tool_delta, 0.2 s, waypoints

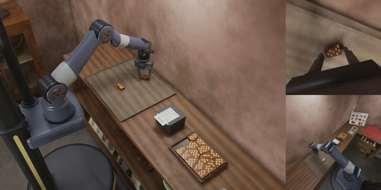R 6 1091 1317, 0 100 -1, 95 0 -32, 63. Base. Camera 1130, 0 69 72, 100 0 0

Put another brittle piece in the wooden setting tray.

R499500504
